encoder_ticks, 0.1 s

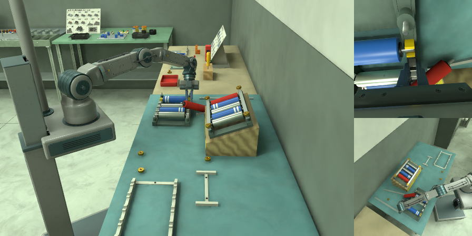R joints -18 80 -14 34 -7 90 -40, 688 82 894, -30 -42 -86, 82 -58 0, 13. Torso joints 613. Base. Camera -189 -1313 1637, 44 77 -46, 86 -51 -3
1843,2961,1892,2436,1972,3067,1589,13,613,0,0,2048

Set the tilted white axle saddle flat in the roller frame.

1842,2961,1891,2441,1972,3064,1590,8,613,0,0,2048
